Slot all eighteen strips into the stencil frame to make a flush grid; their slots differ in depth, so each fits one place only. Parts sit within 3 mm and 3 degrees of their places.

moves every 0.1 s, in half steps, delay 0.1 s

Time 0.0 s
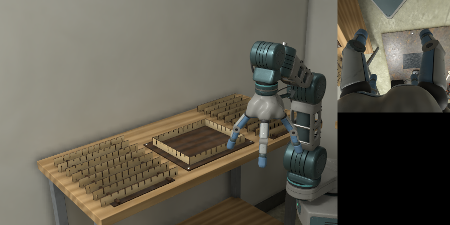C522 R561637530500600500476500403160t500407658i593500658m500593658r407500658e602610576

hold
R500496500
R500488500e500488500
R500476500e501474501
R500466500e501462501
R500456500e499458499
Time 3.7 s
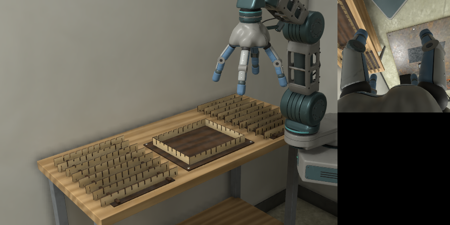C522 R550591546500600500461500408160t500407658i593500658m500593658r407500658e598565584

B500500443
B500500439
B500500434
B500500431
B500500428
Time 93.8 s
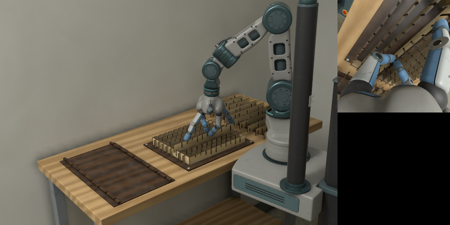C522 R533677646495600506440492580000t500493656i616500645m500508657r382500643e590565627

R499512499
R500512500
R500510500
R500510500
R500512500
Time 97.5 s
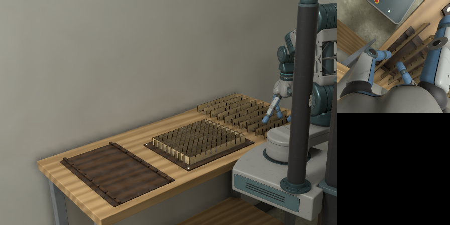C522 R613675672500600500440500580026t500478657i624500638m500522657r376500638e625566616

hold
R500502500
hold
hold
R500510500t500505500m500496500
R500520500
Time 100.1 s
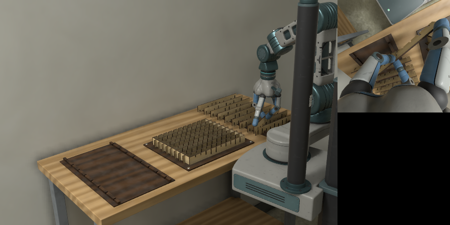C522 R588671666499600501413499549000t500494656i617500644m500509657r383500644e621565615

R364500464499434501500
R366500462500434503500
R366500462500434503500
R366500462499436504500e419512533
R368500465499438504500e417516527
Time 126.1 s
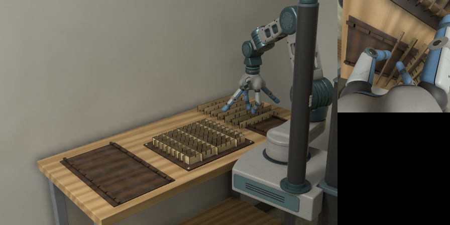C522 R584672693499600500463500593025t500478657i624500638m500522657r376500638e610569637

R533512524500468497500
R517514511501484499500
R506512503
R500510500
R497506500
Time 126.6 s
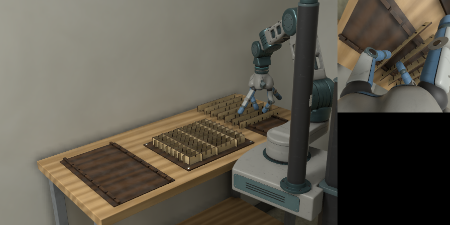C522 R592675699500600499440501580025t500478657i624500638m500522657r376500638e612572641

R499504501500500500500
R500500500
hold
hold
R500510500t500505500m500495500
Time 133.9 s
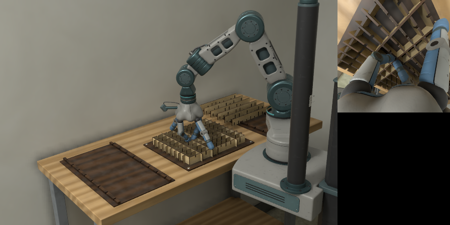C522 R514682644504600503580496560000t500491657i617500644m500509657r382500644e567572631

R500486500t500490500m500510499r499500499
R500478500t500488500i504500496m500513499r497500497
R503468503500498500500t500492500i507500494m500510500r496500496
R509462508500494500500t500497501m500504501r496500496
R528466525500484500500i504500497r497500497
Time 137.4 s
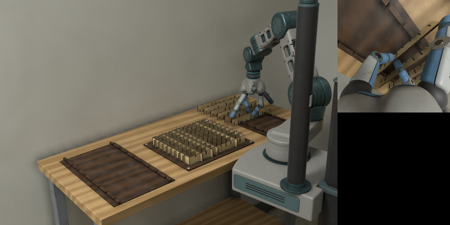C522 R586683708500600500440501580002t500490658i624500638m500511658r377500638e605577652

Rt500506496i499500501m500490494
Rt500517488i495500504m500473481r505500504
R500490500t500527479i493500506m500460465r507500506
R500474500t500529477i493500506m500458461e510496487
R500458500i493500505r507500505
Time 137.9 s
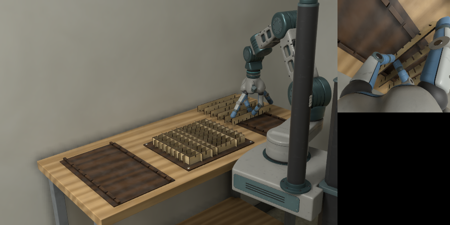C522 R586681708500600500440500580000t500493657i619500642m500509657r381500642e605576652

R500452497i493500505r507500505
R493458493500494500500t500528479i493500505r507500505
R483468486500486500500i493500505r507500505
R463482466500470500500
R439494442500452500500
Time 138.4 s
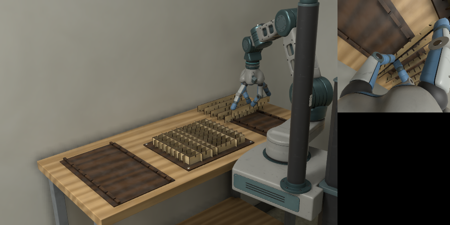C522 R583671706500600500434500575000t500493656i617500644m500509657r383500644e607573646

R421500424501436501500
R409500413500428503500
R406500410500424503500i493500505r507500505
R404500410500422503500
R405500408499424501500
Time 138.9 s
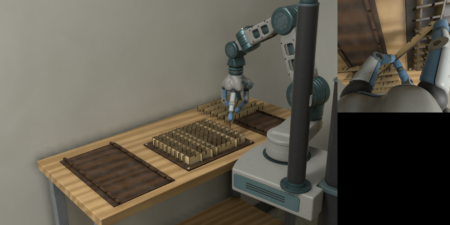C522 R560671684498600501402498521000t500493656i616500645m500509657r383500644e602569637

R405500408499424501500
R406500413497426503500e467502487
R413500417497430503500e466508492
R429500432499442501500
R446500449499456501500
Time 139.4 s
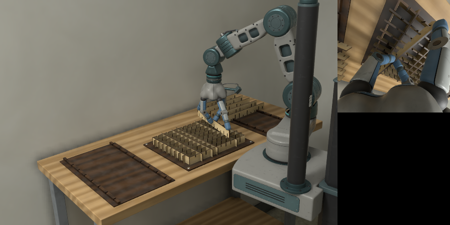C522 R536671661497600499411497455000t500493656i616500645m500509657r383500644e593569632

R466504469499474501500
R484508484499488501500
R494508494499496501500
R499508499
R501508501
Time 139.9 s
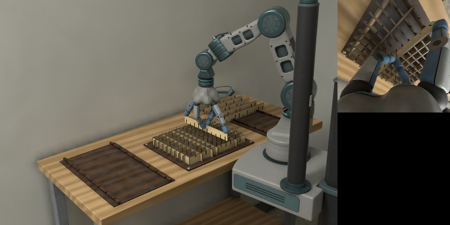C522 R529672655497600497420496440000t500493656i616500645m500509657r383500644e588569632

R501506501
hold
hold
R500500500
hold
Ri493500505m500458460
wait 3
R500502500
R501506501
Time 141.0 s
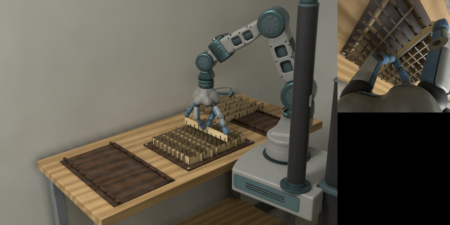C522 R529673655497600497420496440000t500493656i616500644m500509657r383500644e587570632

R500508503501500499500
R500510503
R500510500
R501510499
R501512499
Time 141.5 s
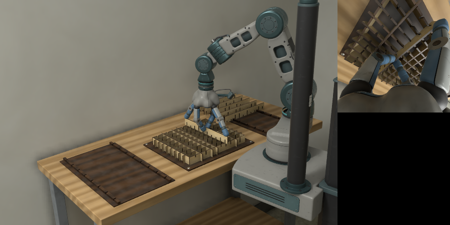C522 R529676656497600498420496440000t500493656i616500644m500509657r383500644e586570633

R500512500
R500512500
R500510500
R500510500
R500512500
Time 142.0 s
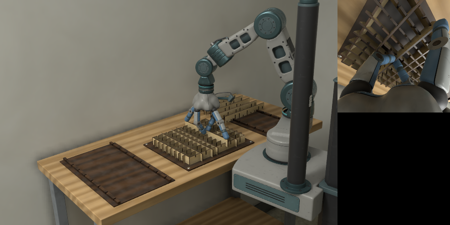C522 R529679656497600498420496440000t500493656i616500644m500509657r383500644e584571633

R500512500
R500512500
R500510500
R500508500
R500506500t500527480m500457460
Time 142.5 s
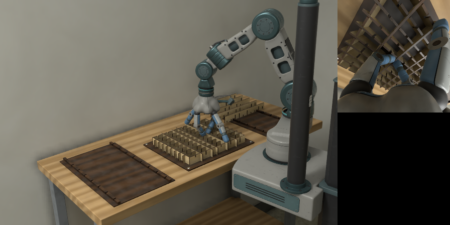C522 R529682656497600498420496440000t500493656i616500644m500509657r383500644e583572634

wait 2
Rt500521486i495500504m500465472r505500504
R500500500t500508496i498500501m500487492r502500501
Rt500499500i499500500m500501500r501500500
Rt500497500i499500500m500503500r501500500
R500500500t500495499i500500501m500504499r500500501
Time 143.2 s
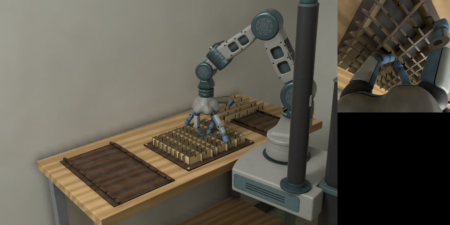C522 R529682656497600498420496440001t500491657i617500644m500511658r383500643e582572634

Rt500487499i503500498m500512499r497500499
Rt500488500i505500496r498500499
Rt500493501m500507500r496500497
Ri504500496r496500496
Ri503500497
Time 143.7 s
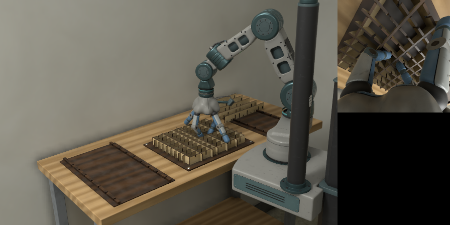C522 R529682656497600498420496440025t500478657i621500641m500522657r379500641e582572634

hold
R500496500
R500492500r499500499
R500486500
R500480500
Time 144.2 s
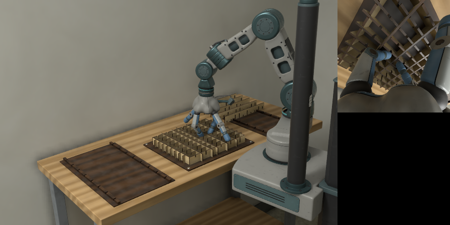C522 R530681656497600498420496440024t500478657i624500638m500522657r376500639e583572634

R503468503500502500500
R507462510500508500500
R524466532500524500500
R545474559500542500500
R568486587500562497500
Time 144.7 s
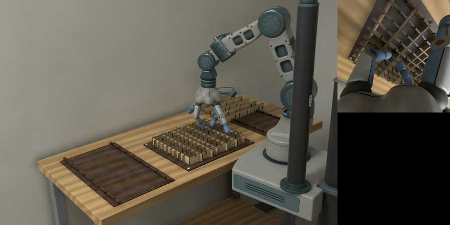C522 R533673660497600498413496450024t500478657i624500638m500522657r376500638e588569633

R584496606500576497500
R589502614500584497500
R592500617500584497500e528516537
R592500617500584497500
R594500616501584496500
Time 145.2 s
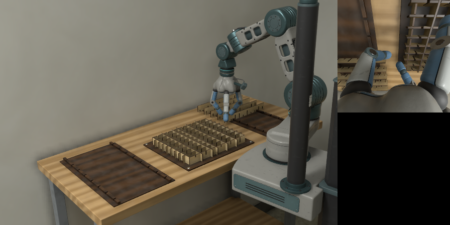C522 R556672689498600499402499521024t500478657i624500638m500522657r376500638e596571640

R585502610501580496500
R577504599501572499500
R560506576501556499500
R541510552501538499500
R521514530501520499500
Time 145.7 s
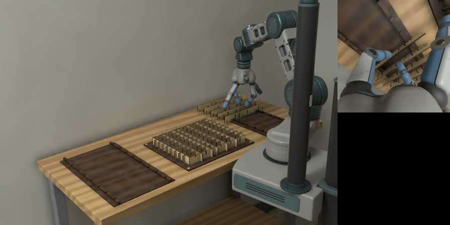C522 R577673714500600499435501576024t500478657i624500638m500522657r376500638e601576653

R509514514501508499500
R501512504
R499508499
hold
hold
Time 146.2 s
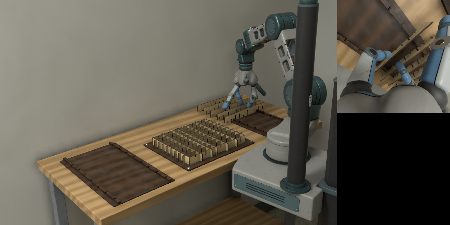C522 R579676717501600499440501580024t500478657i624500638m500522657r376500638e600578657

hold
R499510499t500505500m500496500
R500520497
R500526497t500505500m500496500
R500526500t500505500m500496500
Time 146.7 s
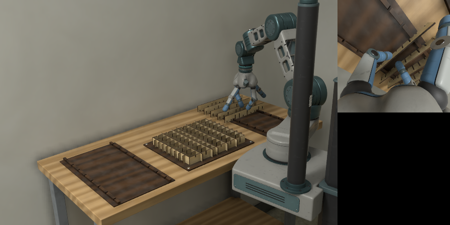C522 R579679717501600499440501580017t500483657i624500638m500519657r376500638e600579657

R500520500t500505500m500496500
R500514500t500505500m500496500
Rt500505500m500496500
Rt500505500m500496500
Rt500505500m500496500
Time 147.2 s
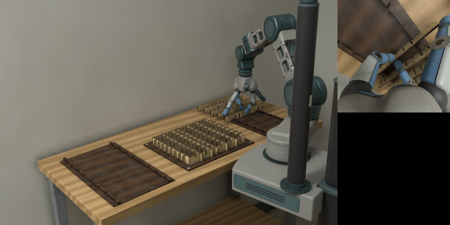C522 R579683717501600500439501580004t500490658i624500638m500513657r376500638e600580659

R500498500m500496500
R500488500t500511493i498500502m500484490r501500501
R500476500t500521484i494500505m500468476r504500504
R500460500t500529476i493500506m500458462r507500506
R499452499t500528478i493500505m500460464r507500506e510490482
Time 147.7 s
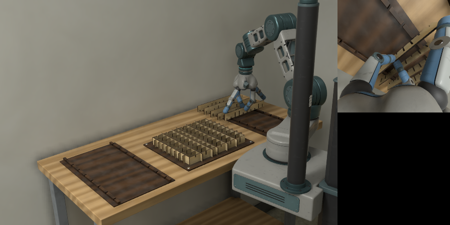C522 R579679717501600500440501580000t500494656i621500641m500510656r378500640e600579658

R494456494500494500500i493500505r507500505
R491468486500488500500t500527479i493500505m500460464r507500505
R476484468501470501500i493500505r507500505
R462494445500452503500
R453498428500436503500
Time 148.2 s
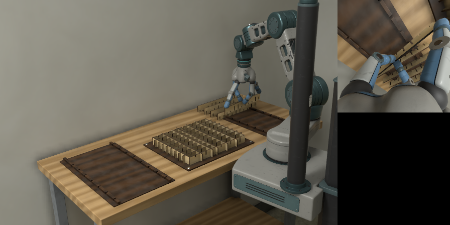C522 R575671712500600501427500569000t500494656i617500644m500510656r382500643e601576652

R446500418500428500500
R443500415500424500500
R442500414500422503500
R442500414499424504500
R442500414499424501500
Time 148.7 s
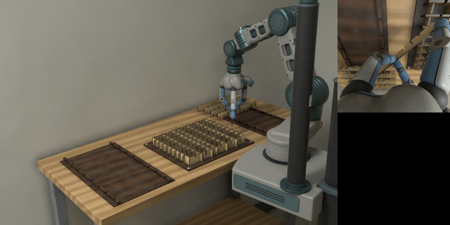C522 R560671690498600501400498507000t500494656i617500644m500510656r382500643e600571640

R445498417499426501500
R447498422497430503500
R457500435497442503500
R466502452499456501500
R479504470500474500500
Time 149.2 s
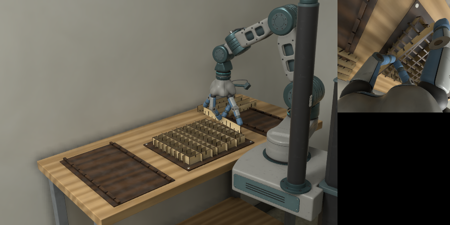C522 R546671670496600498415496447000t500494656i617500644m500510656r382500643e598568633

R491508486500488500500
R497510494
R499510499497500500500
R500508500
hold
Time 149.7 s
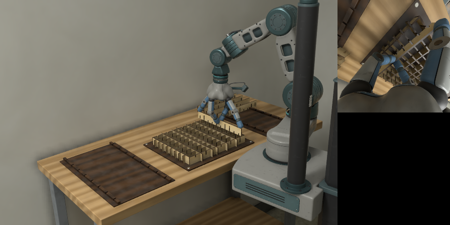C522 R544673667497600497420496440000t500494656i617500644m500510656r382500643e596568633

R501502501
hold
hold
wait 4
R500502500
R503506500503498497500t500526480i493500505m500459463r507500505
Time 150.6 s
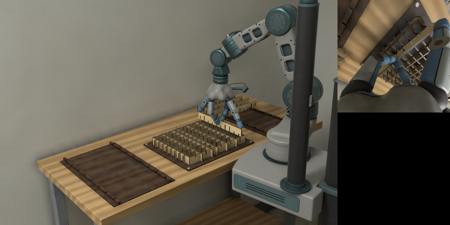C522 R544673667497600497420496440000t500494656i617500644m500510656r382500643e595569633

R503508500
R500510500
R501510501
R501510501e501508501
R500510500
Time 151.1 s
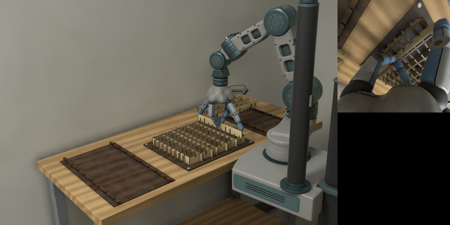C522 R545676667498600498421497439000t500494656i617500644m500510656r383500644e594569634

R501512499
R500512500
R500512500
R500510500
R500510500
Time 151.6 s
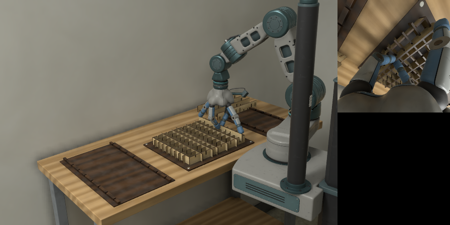C522 R545679667498600498421497439000t500494656i617500644m500510656r383500644e593570635

R500512500
R500512500
R500510500
R500508500
R500506500
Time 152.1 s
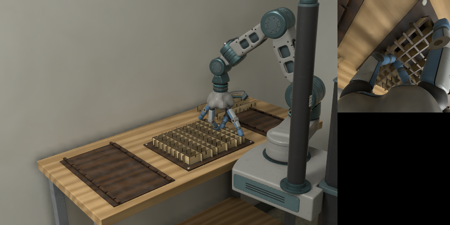C522 R545682667498600498421497439000t500494656i617500644m500510656r383500644e592571636

hold
hold
Rt500514491i497500503m500476484r503500503
Rt500499500i501500500m500499500r499500500
R500500500t500498500i499500500m500502500r501500500
Rt500496500i500500499m500504500r499500499
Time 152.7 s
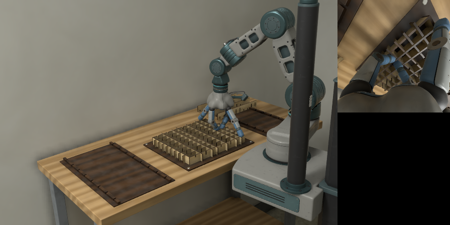C522 R545682667498600498421497439000t500493656i618500643m500510657r382500643e592571636

Rt500487500i501500499m500512500
Rt500483501i503500498m500515501r497500497
Rt500481503i505500496m500517502r495500496
Rt500481505m500518504
Rt500480506m500520505
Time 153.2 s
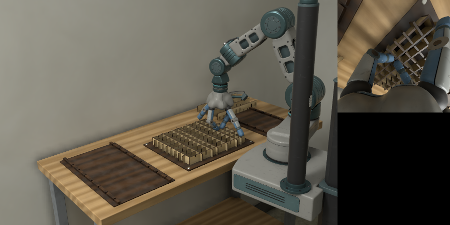C522 R544682667498600498421497439007t500487652i621500641m500513653r379500641e592571636

R504502501t500479507m500521507
R506496503t500478508i501500499m500523508
R506490503t500478508m500524509
R506482506500502500500t500479508m500523509
R507472507500504500500t500482507m500520507
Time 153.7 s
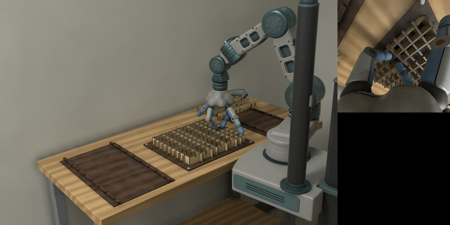C522 R544679667498600498421497439025t500479655i624500638m500522655r376500638e593570635

R514468523500516500500m500498501
R520470542500534500500t500510498m500486497
R530480569500552497500t500515496m500484496
R540492593500570497500t500514496
R546498607501582499500m500495499
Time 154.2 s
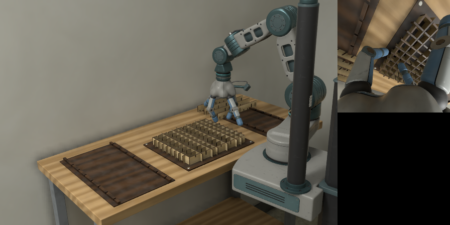C522 R549672676498600499409498460037t500471659i624500638m500527659r376500638e597570635

R550500612501584499500
R550500612501584499500
R550500612500584497500m500499500e500530559
R548502607500582497500
R546502602501578499500
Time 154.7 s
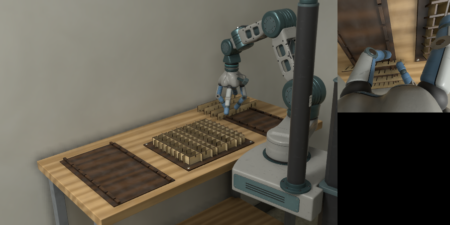C522 R562672705500600500407500536026t500478657i624500638m500522658r376500638e596575650

R534506585503564500500
R526510562501548499500
R519512538501530499500
R509514520503514500500
R503512506
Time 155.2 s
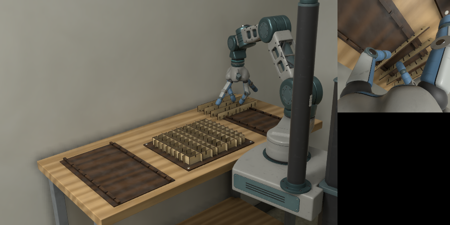C522 R572674725501600499438501579025t500478657i624500638m500522658r376500638e595582663

R500508500
R499506499500500500500
hold
hold
hold
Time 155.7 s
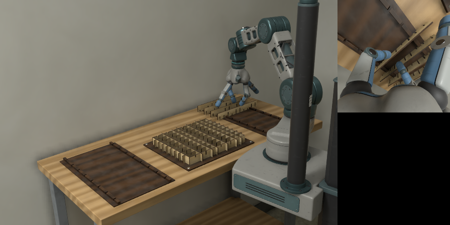C522 R572676726500600500440500580025t500478657i624500638m500522658r376500638e595583664

R500510500t500505500m500495500
R500520500
R500526500t500505500m500495500
R499526499t500505500m500495500
R499520499t500505500m500495500
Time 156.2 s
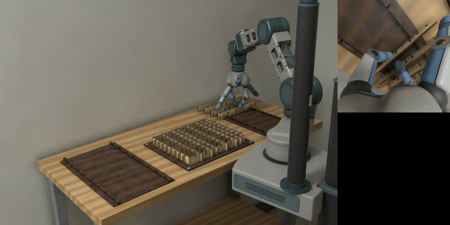C522 R572680726500600500440501580015t500483657i624500638m500517658r376500638e595584665

R500512500t500505500m500494500
R501506499t500505500m500494500
Rt500505500m500494500
R500500500t500505500m500494500
R500498500t500506496i499500501m500490494
